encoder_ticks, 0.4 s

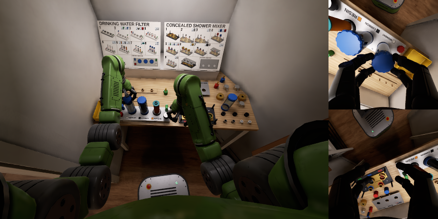R joints -13 -37 80 73 110 160 65, 406 -124 216, 0 0 -100, 54 84 0, 59, tips 19 -37 146, 18 37 146, -18 37 146, -18 -37 147. L joints -5 17 38 54 126 140 62, 591 157 177, 0 0 -100, -36 93 0, 40, tips 19 27 146, 18 -29 146, -18 -27 146, -18 25 145. Torso joints 827. Base. Camera 102 -8 837, 51 -6 -86, -12 -99 0
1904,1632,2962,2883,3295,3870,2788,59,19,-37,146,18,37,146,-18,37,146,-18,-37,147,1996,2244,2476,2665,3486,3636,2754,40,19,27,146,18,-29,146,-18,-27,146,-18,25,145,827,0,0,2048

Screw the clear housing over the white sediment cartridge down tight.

1903,1629,2963,2886,3294,3870,2788,59,19,-38,146,18,38,146,-18,36,146,-18,-37,147,1996,2213,2553,2599,3514,3601,2264,25,18,7,139,18,2,135,-18,1,135,-18,0,135,827,0,0,2048
